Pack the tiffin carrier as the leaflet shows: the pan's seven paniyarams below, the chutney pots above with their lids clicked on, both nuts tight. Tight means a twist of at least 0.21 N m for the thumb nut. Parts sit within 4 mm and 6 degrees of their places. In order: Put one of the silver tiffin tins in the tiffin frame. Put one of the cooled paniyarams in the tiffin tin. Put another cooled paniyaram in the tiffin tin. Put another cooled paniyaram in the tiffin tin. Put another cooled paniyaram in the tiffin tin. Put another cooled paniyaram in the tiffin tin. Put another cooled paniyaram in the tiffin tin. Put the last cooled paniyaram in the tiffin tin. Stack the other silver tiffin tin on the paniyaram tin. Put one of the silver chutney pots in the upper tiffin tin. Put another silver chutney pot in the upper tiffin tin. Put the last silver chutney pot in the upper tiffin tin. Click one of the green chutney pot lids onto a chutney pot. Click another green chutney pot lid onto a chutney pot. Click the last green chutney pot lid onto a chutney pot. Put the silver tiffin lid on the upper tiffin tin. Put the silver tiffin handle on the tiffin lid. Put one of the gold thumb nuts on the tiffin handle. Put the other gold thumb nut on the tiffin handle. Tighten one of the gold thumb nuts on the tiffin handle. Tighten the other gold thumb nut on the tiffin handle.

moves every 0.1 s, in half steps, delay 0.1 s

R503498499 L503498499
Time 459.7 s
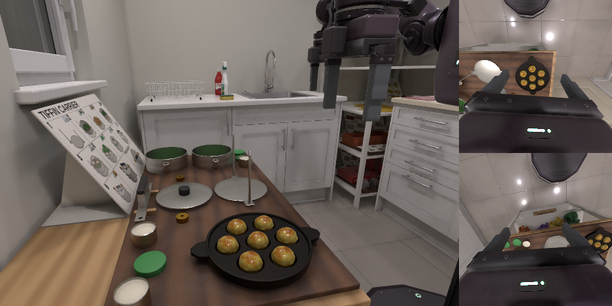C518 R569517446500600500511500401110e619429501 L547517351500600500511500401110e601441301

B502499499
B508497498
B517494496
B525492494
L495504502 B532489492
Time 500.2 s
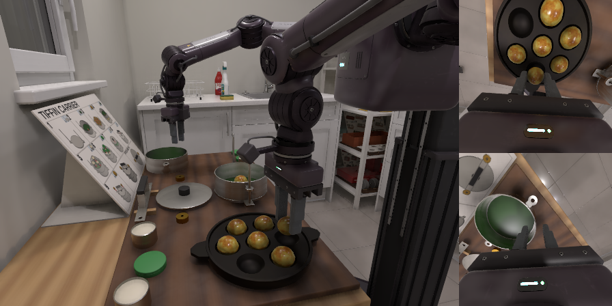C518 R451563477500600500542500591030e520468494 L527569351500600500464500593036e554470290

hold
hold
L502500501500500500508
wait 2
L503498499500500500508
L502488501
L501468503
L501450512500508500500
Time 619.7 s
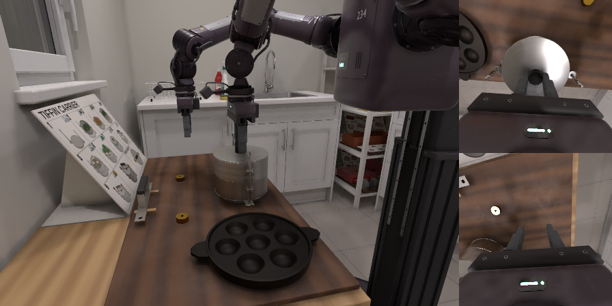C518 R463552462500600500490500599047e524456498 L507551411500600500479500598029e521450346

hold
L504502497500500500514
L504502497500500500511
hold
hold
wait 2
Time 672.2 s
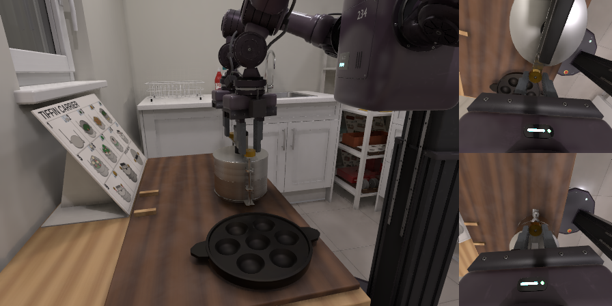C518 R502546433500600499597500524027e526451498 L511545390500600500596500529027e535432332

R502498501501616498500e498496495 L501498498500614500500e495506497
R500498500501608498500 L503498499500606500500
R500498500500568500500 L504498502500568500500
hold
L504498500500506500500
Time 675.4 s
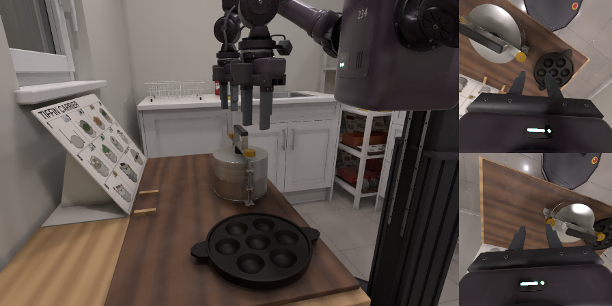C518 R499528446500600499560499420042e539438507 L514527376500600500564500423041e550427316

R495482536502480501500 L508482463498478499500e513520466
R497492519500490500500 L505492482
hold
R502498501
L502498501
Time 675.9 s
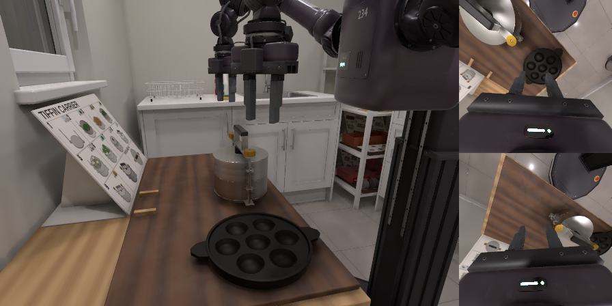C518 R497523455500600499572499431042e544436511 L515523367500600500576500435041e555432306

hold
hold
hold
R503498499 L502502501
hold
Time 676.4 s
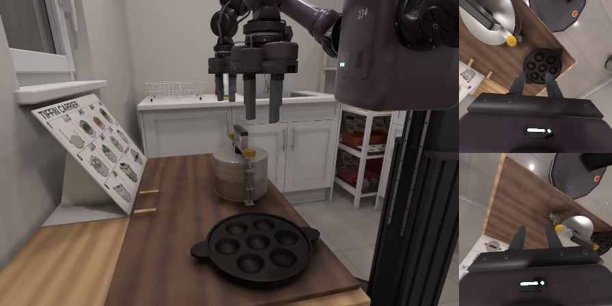C518 R497523455500600500572500431042e544436511 L515523367500600500576500435041e555432307

hold
L503498499
hold
hold
hold
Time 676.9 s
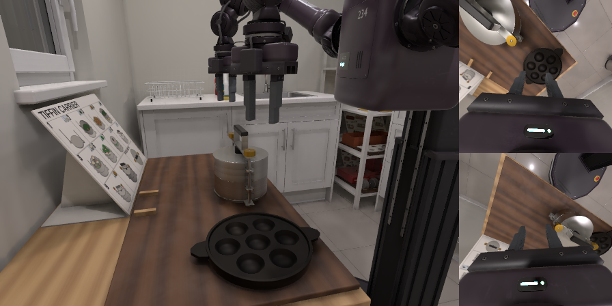C518 R497523454500600500572500431042e544436511 L515523367500600500576500435041e555432307

R503500499
hold
hold
hold
hold
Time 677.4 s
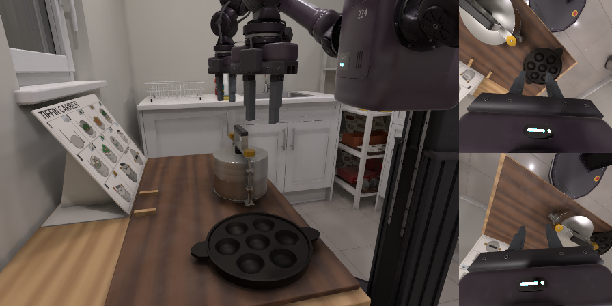C518 R497523454500600500572500431042e544436511 L515523367500600500576500435041e555432307

done
